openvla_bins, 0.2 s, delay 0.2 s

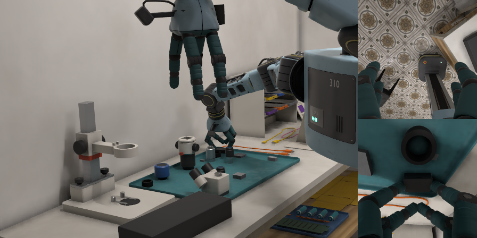R 162 96 2136, 20 81 55, -92 -4 39, 34, tips 19 -24 130, 19 26 131, -19 6 125, -19 -6 124. L 28 -54 922, 5 98 20, -28 -18 94, 112, tips 19 66 131, 19 -66 131, -19 -66 131, -19 66 131. Base. Camera 567, -5 -98 -20

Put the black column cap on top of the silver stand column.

128 118 126 128 128 128 46 128 127 128 128 130 129 128 129 128 128 127 128 128 128 128 128 128 128 255 128 128 128 128 128 128 128 128 128 128 128 128 128 128 128
